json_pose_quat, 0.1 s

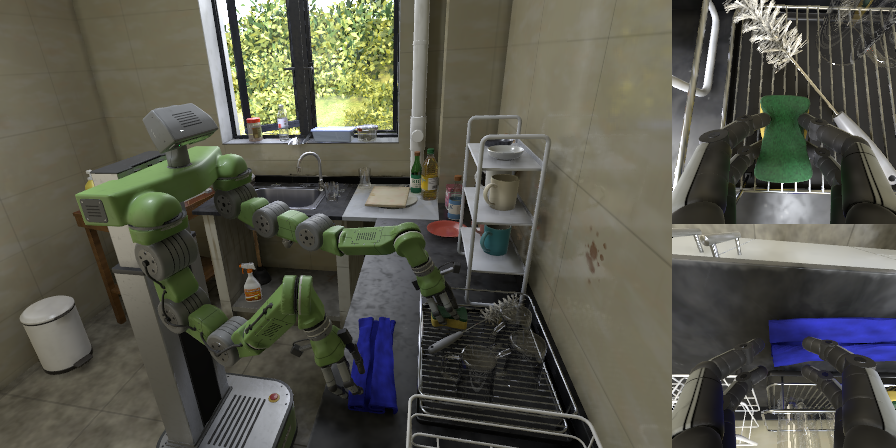R 578 -312 69, 42 4 -91, -8 100 0, 41, tips 18 -29 147, 18 29 146, -18 29 146, -18 -29 146. L 802 -19 66, 47 0 -88, 0 -100 0, 30, tips 19 23 147, 18 -23 147, -18 -27 148, -18 27 148. Camera 715 -945 739, -22 89 -40, 98 21 -5
{"right": {"position": [0.578, -0.312, 0.069], "rotation": [0.216, -0.041, 0.976, 0.011], "gripper": 0.041, "thumb": [0.018, -0.029, 0.147], "index": [0.018, 0.029, 0.146], "middle": [-0.018, 0.029, 0.146], "ring": [-0.018, -0.029, 0.146]}, "left": {"position": [0.802, -0.019, 0.066], "rotation": [0.002, -0.970, 0.000, -0.244], "gripper": 0.030, "thumb": [0.019, 0.023, 0.147], "index": [0.018, -0.023, 0.147], "middle": [-0.018, -0.027, 0.148], "ring": [-0.018, 0.027, 0.148]}}

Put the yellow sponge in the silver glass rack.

{"right": {"position": [0.580, -0.311, 0.069], "gripper": 0.042, "index": [0.018, 0.029, 0.147], "middle": [-0.018, 0.029, 0.147], "ring": [-0.018, -0.029, 0.147]}, "left": {"position": [0.802, -0.018, 0.064], "rotation": [0.003, -0.970, 0.000, -0.243], "gripper": 0.015, "thumb": [0.019, 0.020, 0.146], "index": [0.018, -0.019, 0.146], "middle": [-0.018, -0.019, 0.146], "ring": [-0.018, 0.020, 0.146]}}
